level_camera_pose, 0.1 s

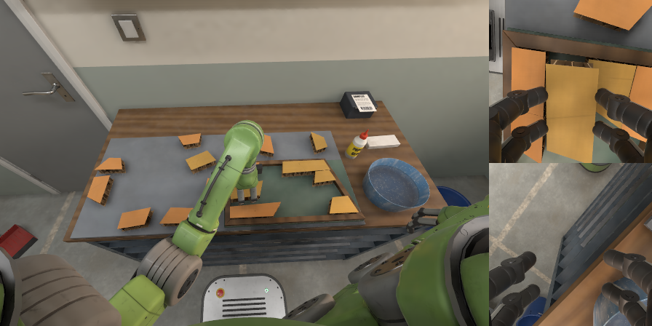R 517 594 151, 0 100 0, -69 0 72, 64, tips 18 -40 147, 18 40 147, -18 40 147, -18 -40 146. L 0 602 298, 0 100 1, -17 -1 99, 43, tips 18 30 146, 18 -29 147, -18 -30 146, -18 31 146. Base. Head -3 56. Camera 703, 0 83 56, 100 0 0
R629649288500600500431500572064t500500500i500500500m500500500r500500500 L500650325500600501483499599043t500500500i500500500m500500500r500500500 B500500500 E500500

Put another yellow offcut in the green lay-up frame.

Rr500500499 L500651323500600500489500599028t500491498i500513497m500513497r500487497
